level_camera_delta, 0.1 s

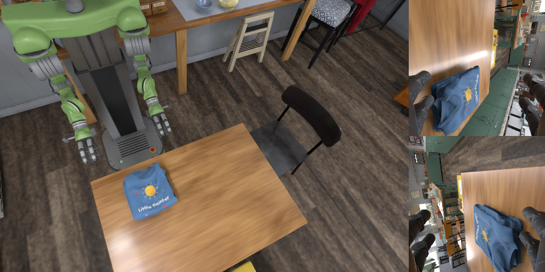R -444 1006 441, 38 46 -80, -20 89 41, 120, tips 18 -68 147, 18 68 147, -18 68 147, -18 -68 147. L -134 1005 591, 39 46 -80, 20 -89 -41, 121, tips 19 68 147, 18 -68 147, -18 -68 147, -18 68 147. Base. Camera 1205, 6 86 50, 100 -6 0

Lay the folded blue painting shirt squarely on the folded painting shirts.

R499499502500500500506t500495500i500506500m500506500r500494500 L499499501500500499506t500505500i500494500m500494500r500506500 B500500500
